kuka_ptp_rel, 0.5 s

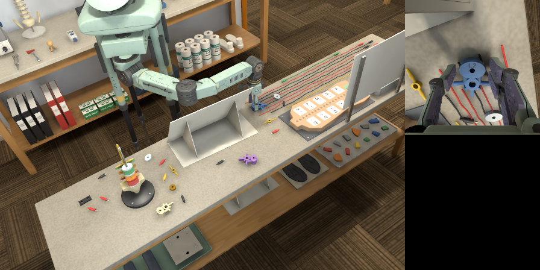R joints -47 91 -91 75 -89 90 -156, 289 611 797, 0 0 -100, -99 -13 0, 56. Torso joints 617. Base. Camera 1707 421 2039, -70 -5 -71, 3 99 -11

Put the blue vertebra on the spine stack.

PTP_REL {A1 0.06, A2 -0.05, A3 -0.03, A4 -0.03, A5 0.00, A6 -0.02, A7 -0.12}
GRIP(39.9)
